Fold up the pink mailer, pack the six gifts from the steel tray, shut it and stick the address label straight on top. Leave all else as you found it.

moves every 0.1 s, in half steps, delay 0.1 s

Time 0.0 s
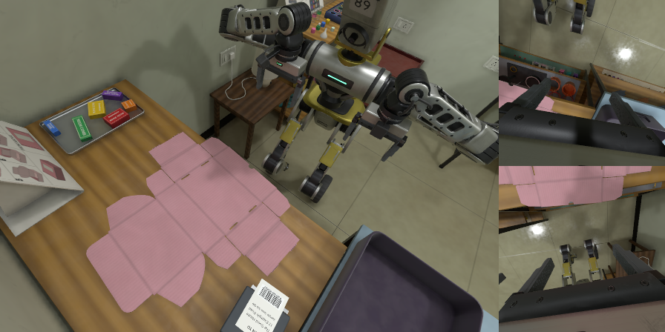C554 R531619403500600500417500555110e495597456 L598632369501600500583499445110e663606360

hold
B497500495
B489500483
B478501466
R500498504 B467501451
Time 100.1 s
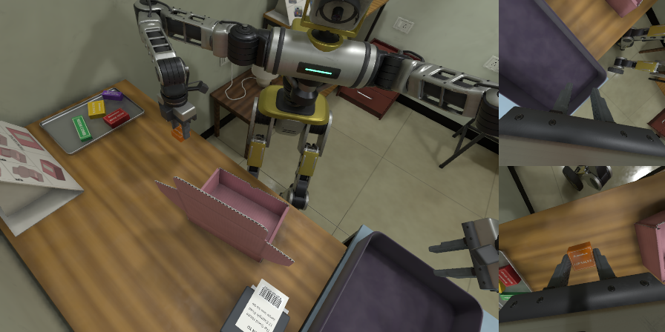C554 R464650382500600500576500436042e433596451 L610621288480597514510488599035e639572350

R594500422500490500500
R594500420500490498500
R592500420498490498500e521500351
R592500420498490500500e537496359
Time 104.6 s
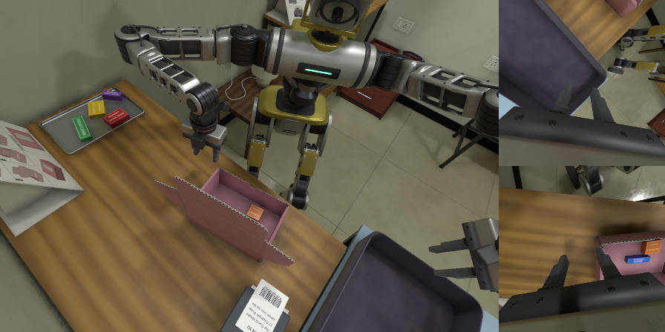C554 R480652367501600500594499467053e430598415 L610621288480597514510488599035e639572350

R398502584500490502500
R398502584502490502500e527494651
R398504584502490500500e541502639
R398506582500490500500
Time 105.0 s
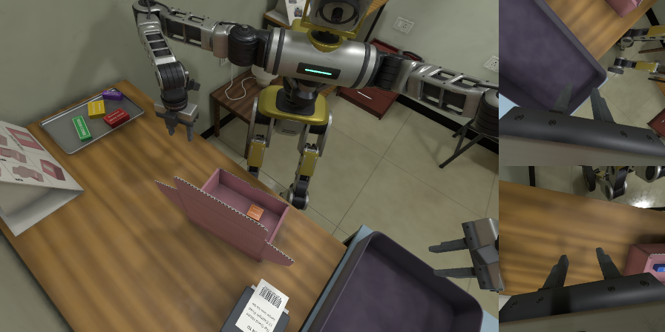C554 R459652385501600500596499474053e432596449 L610621288480597514510488599035e639572350

R398506582500490502500
R398508582502490502500
R398506582502490500500e550496567
R398508582500490500500e543500551
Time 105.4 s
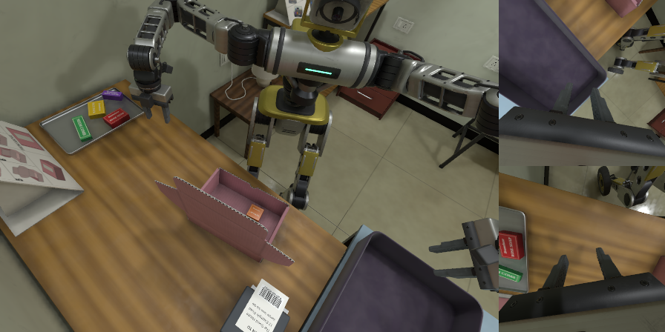C554 R437654402501600500598499481053e444595472 L610621288480597514510488599035e639572350

R398510582500490502500e535506539
R398512582500490502500e527502527
R398512582500490502500e514502514
R398512582502490502500e504502504
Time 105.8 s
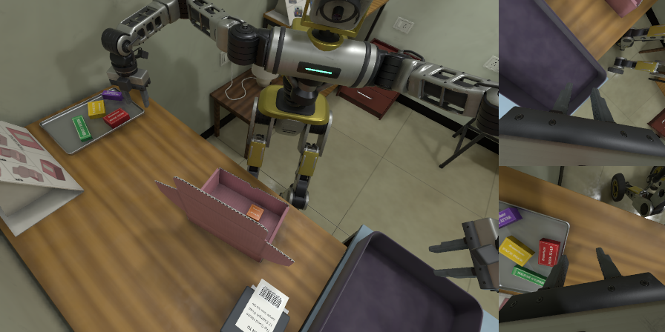C554 R415656420501600500599499487053e451596481 L610621288480597514510488599035e639572350

R396512580502490502500e494504494
R396514580500490500500e486506486
R398514578500488500500e478508478
R406512572500490502500e471508469
